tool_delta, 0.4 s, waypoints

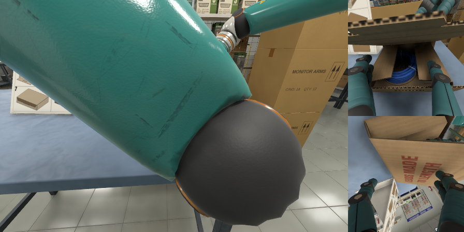R 36 100 383, -66 68 -33, 7 -38 -92, 125, tips 0 -72 146, 12 70 146, -12 70 146. L 7 142 284, -12 34 93, 99 15 7, 119, tips 0 58 152, 12 -79 145, -12 -79 145. Base. Head -25 27. Camera 1067, 0 45 89, 100 0 0

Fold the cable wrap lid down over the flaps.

R499500499500499498499t500500500i500501501m500500500 L500500500501500501501t500501500i500500500m500500499 B500500500
